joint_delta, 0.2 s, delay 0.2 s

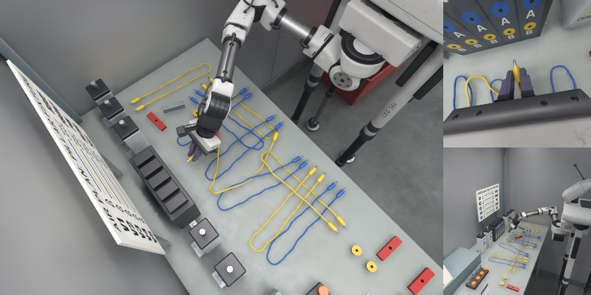R joints 80 103 -92 118 79 -60 46, 755 -154 956, 50 -2 -87, -3 -100 0, 13. Torso joints 634. Base. Camera 885 192 1846, -23 -32 -92, -76 64 -3

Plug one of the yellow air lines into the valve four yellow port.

R448490486430501504480487 B500500500
